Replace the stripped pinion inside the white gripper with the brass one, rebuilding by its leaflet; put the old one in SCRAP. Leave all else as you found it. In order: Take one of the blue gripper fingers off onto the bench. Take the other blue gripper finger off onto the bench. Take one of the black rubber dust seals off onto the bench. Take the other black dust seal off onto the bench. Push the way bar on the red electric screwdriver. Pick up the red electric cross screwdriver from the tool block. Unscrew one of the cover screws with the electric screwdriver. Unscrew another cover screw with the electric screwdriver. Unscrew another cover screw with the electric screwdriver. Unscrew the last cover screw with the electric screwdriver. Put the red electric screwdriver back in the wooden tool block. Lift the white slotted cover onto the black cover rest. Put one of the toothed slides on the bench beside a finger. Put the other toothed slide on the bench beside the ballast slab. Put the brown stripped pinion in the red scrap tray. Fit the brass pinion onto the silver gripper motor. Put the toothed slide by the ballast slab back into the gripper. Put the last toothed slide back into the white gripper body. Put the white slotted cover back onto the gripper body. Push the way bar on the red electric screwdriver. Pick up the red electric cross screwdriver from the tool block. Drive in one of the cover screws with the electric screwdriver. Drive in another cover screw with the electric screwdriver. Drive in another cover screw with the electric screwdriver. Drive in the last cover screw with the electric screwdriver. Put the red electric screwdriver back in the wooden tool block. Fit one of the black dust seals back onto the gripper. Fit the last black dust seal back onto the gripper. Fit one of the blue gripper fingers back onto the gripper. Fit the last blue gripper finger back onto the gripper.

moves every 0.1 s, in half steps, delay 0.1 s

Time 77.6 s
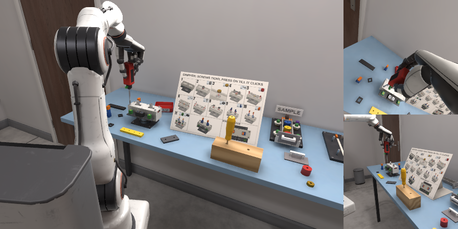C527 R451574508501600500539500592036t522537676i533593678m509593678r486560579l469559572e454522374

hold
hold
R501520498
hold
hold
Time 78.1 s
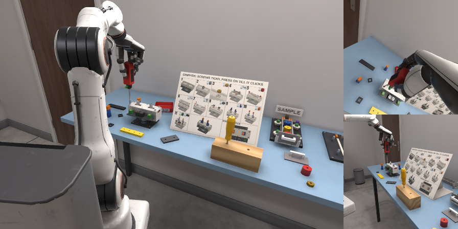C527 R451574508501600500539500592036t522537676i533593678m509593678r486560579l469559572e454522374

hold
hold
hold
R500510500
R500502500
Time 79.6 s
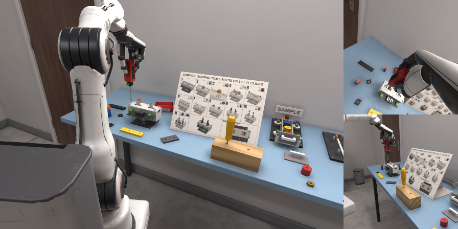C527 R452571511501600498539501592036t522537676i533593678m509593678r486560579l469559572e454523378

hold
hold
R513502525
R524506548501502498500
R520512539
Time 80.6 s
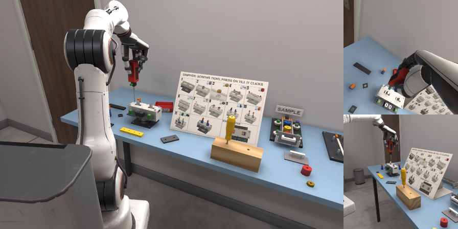C527 R455574517501600498540501591036t522537676i533593678m509593678r486560579l469559572e454524384

R501514498
R502520497
R501520498
R501520498
hold
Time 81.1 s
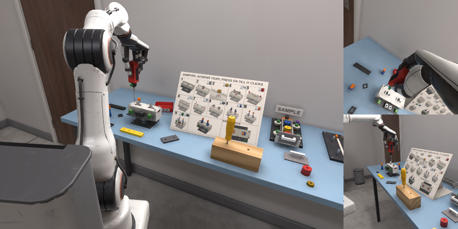C527 R455575518501600500540500592036t522537676i533593678m509593678r486560579l469559572e454524384

hold
hold
hold
hold
R500520500
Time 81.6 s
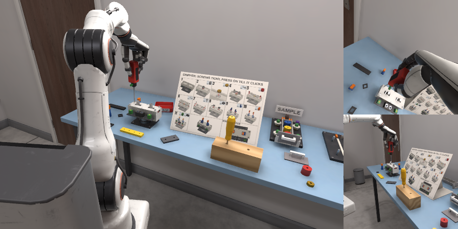C527 R455575518501600500540500592036t522537676i533593678m509593678r486560579l469559572e454524384

hold
R501520498
R501520498
hold
R500520500
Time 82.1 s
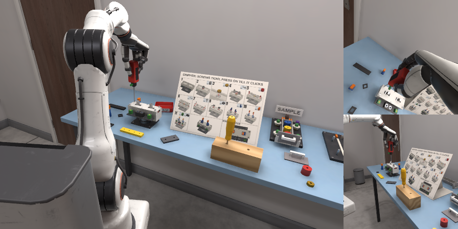C527 R455574518501600500540500592036t522537676i533593678m509593678r486560579l469559572e454524384

hold
R501520498
R501518498
hold
hold
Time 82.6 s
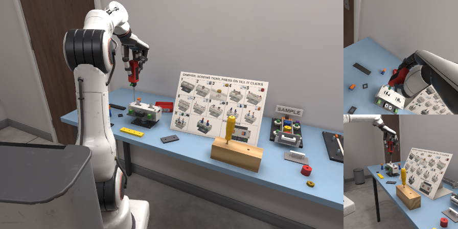C527 R455574518501600499540500592036t522537676i533593678m509593678r486560579l469559572e454524384

hold
hold
hold
R501518498
hold
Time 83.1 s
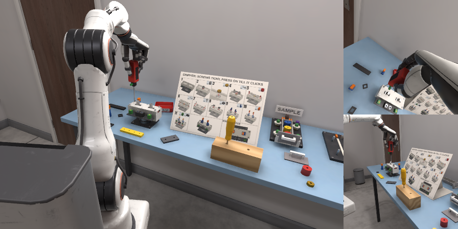C527 R455574518501600500540500592036t522537676i533593678m509593678r486560579l469559572e454524384

hold
hold
hold
hold
hold
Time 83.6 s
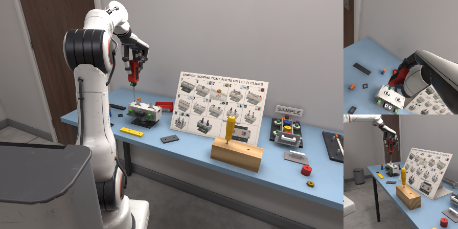C527 R455574518501600499540500592036t522537676i533593678m509593678r486560579l469559572e454524384

hold
hold
R501510498
R501500498
R501490498
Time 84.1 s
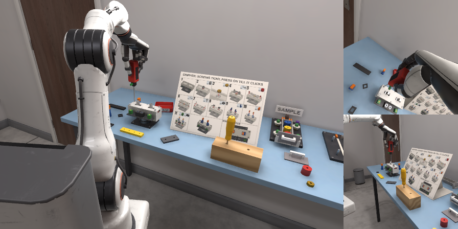C527 R455574518501600499540500591036t522537676i533593678m509593678r486560579l469559572e454524384

R501482498
R501482498
hold
hold
hold
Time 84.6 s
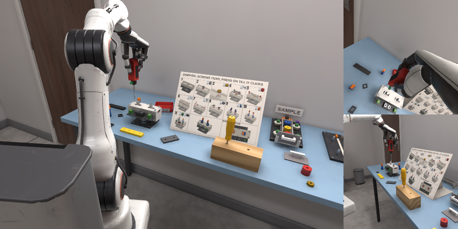C527 R455572518502600499540501591036t522537676i533593678m509593678r486560579l469559572e454525385

R517480492
R538464489
R570458480
R592466476
R600472469
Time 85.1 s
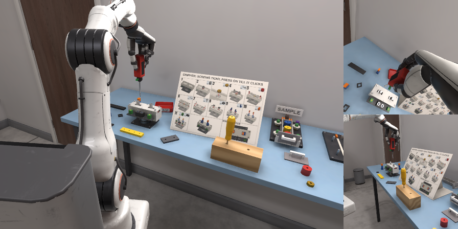C527 R466565515502600499540501592036t522537676i533593678m509593678r486560579l469559572e455524383

R601478468
R602482463501502498500
R599484461
R599484457
R598486454
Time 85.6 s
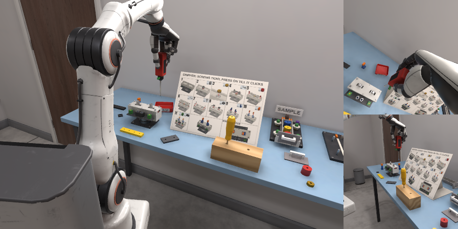C527 R493561506501600499541500591036t522537676i533593678m509593678r486560579l469559572e460523377

R593490451
R596492447
R592492445
R593492441
R587496439
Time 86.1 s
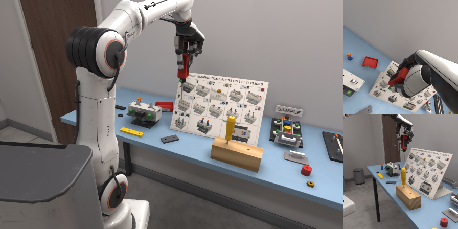C527 R519559491501600499541500591036t522537676i533593678m509593678r486560579l469559572e462522372

R585498438
R585498433
R583498430
R578502426498502499500
R576504425
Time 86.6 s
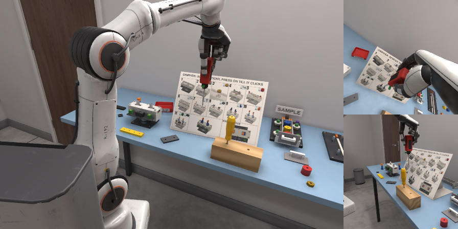C527 R542559473501600499541500591036t522537676i533593678m509593678r486560579l469559572e464522369

R574506421
R570508421
R568510420
R566512419
R563518417497502498500
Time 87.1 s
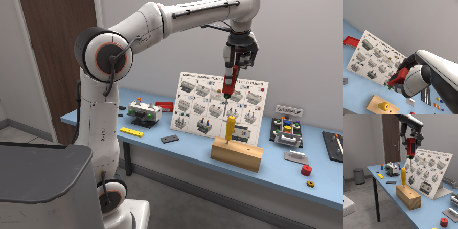C527 R564563449501600500541500591036t522537676i533593678m509593678r486560579l469559572e468522367

R558524416
R556532417
R549540424
R533546445
R519542467
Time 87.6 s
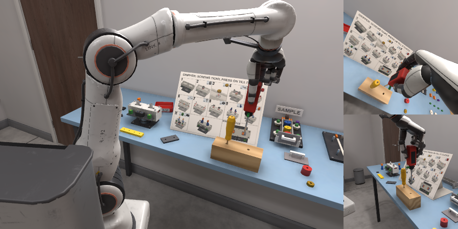C527 R577572430501600499542500591036t522537676i533593678m509593678r486560579l469559572e470522365

R506524487
hold
hold
hold
hold
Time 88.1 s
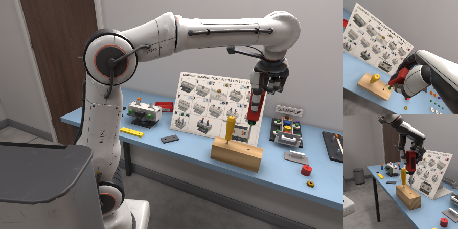C527 R579576427501600499542501591036t522537676i533593678m509593678r486560579l469559572e471522365

hold
R497496501
R494496501
hold
hold
hold
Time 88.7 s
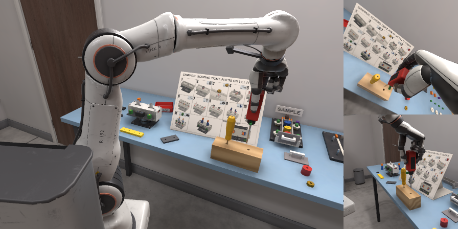C527 R578576427501600498542501591036t522537676i533593678m509593678r486560579l469559572e471522365

R504504486
R508510472502502501500
R505514477
R500514493
R497514501
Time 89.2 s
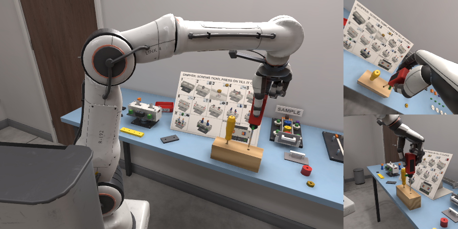C527 R579579424501600499542500591036t522537676i533593678m509593678r486560579l469559572e471522364

R497512501
R498506499
R497500501
hold
hold
R498516499
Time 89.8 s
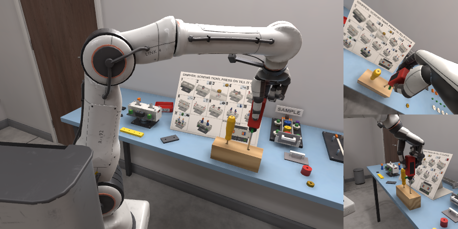C527 R579582424501600499542501591036t522537676i533593678m509593678r486560579l469559572e470522364

R500538500
R500552500
R498552499
R497542498
R497526501
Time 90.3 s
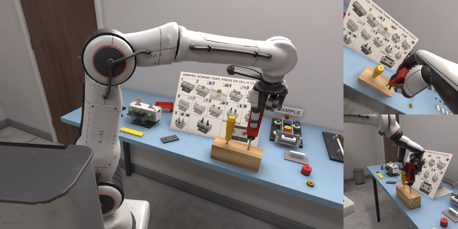C527 R580593424501600499542501591036t522537676i533593678m509593678r486560579l469559572e471522364

R497510501
hold
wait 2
R498498499t502528491i498486496m499485494
Rt501510498i499495499m500495498
Rt500499500i500501500m500501500
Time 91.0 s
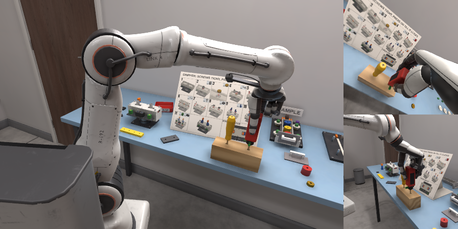C527 R579597424501600499542500591037t522536676i533594678m509593678r486560579l469559572e471522364

Rt500499500i500501500
Rt500499500i500502500m500502500
Rt500499500i500502500m500502500
Rt500496500i500506500m500507500r500499502l500499502
Rt500491500i500511500m500511500r500496504
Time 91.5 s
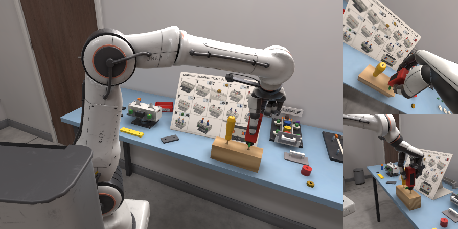C527 R579597424501600499542500591042t522533677i533597678m509597678r486560580l469559572e471522364

Rt500493500i500509500r500498508l501497507
Rr500499506l501498504
Rr500500505l501498507
Rr500500503l501499506
Rr500500503
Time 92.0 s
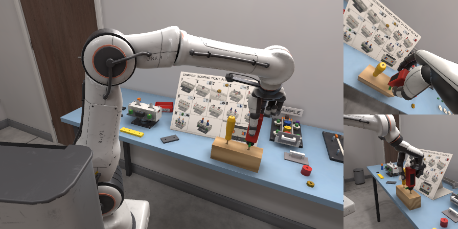C527 R579597424501600499542500591060t522526677i533607678m509607678r486557588l469556580e471522364

Rr500500503
Rr500500503l500500501
Rr500500503l500500501
hold
R498496499t500498500i500503500m500503499
R497478501t500493500i500508500m500507499
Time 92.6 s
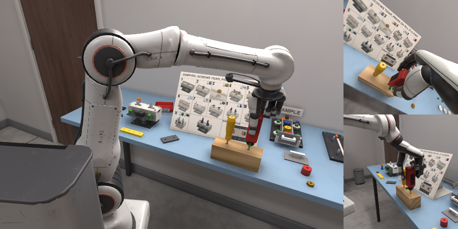C527 R579597424501600499542501591060t522526677i533607678m509607678r486557593l470555585e471522364

R497456501
R498432499m500504500
R497424501
R491434506
R481454514
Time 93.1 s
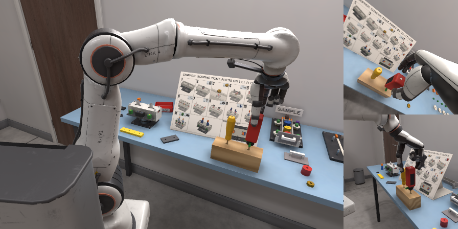C527 R579583424501600499542500591074t522519677i533614678m509614678r486557594l470555585e470522364

R456472531
R434486548
R419494560
R412500563
R412504563503498499500
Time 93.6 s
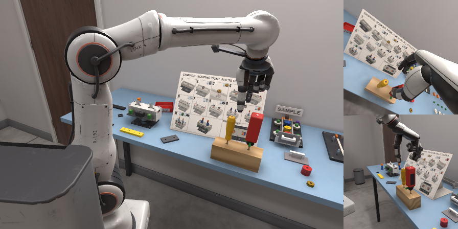C527 R566577434501600499543501590074t522519677i533614678m509614678r486557594l470555585e462521362

R415506562
R415508562
R412510563
R415512562
R416512560503500502500
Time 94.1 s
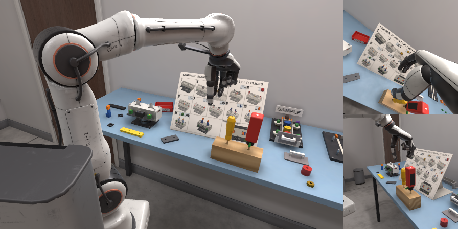C527 R543579451502600499542500591074t522519677i533614678m509614678r486557594l470555585e452521356

R416514560
R415516562
R415518562
R415518562503498502500
R416520560
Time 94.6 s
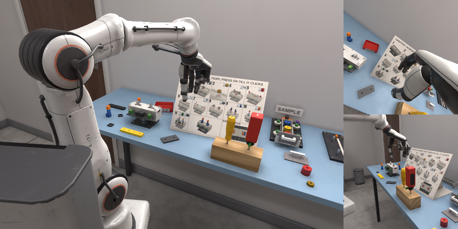C527 R520583469502600499543500591074t522519677i533614678m509614678r486557594l470555585e451522352

R417524559
R416526560
R419528560
R419532560
R423536557
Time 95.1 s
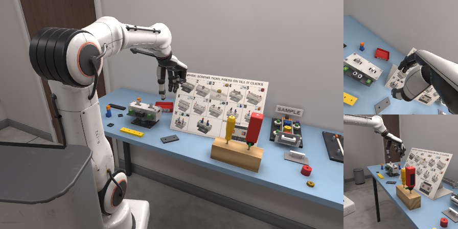C527 R497590486502600500542499591074t522519677i533614678m509614678r486557594l470555585e455521356

R425542554503498502500
R430550550
R449554536
R474548519
R491526506
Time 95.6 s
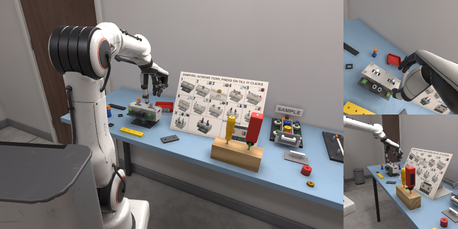C527 R478602500502600501541499591074t522519677i533614678m509614678r486557594l470555585e457521366

R500506500
hold
hold
R501500498
hold
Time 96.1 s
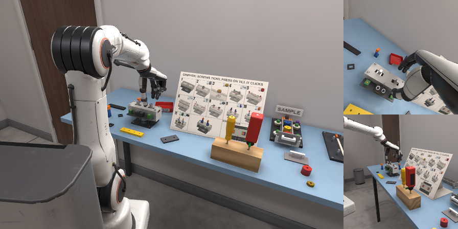C527 R477606501501600502541498591074t522519677i533614678m509614678r486557594l470555585e457521367

R499506497
R499520497502502501500
R499532497
R499534497
R499532497
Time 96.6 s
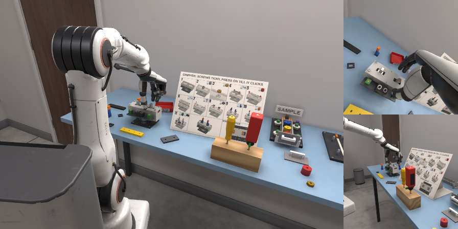C527 R477611501501600502542498591074t522519677i533614678m509614678r486557594l470555585e457521368

R501524498
R501516498
hold
R501498498500500500500
hold
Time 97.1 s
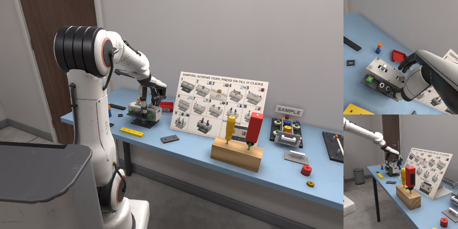C527 R477616501501600502542498591074t522519677i533614678m509614678r486557594l470555585e457522369

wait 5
Rt500506500i500495500m500495500
hold
Rt500506500i500495500
Rt500504500i500495500m500496500
Rt499504500i500495500m500496500
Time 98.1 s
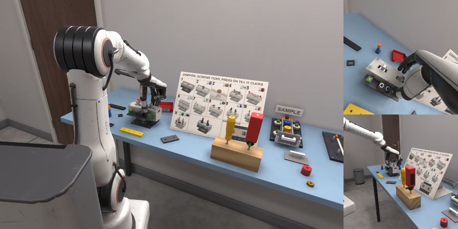C527 R477616501501600502542498591064t522524677i533610678m509609678r486557594l470555585e457522369

Ri500495500m500496500
Rt500499500i500495500m500496500
Rt500498500i501500500m500496500
Rt500504499i500499500m500499500
R502500497t500511498i500497499m500498499r500500497l501500497
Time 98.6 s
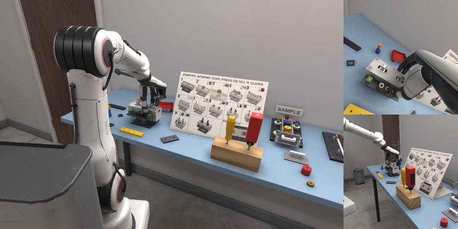C527 R477616501501600502542498591059t521524677i534605678m509604678r486557594l470555585e457522369

Rt501516498i499493499m500495499r500500496l501501496
Rt501515498m500493498r500500496
Ri499492499m500492498r500500496l501501496
Rr500500496
Rt500514498r500501496l501501497
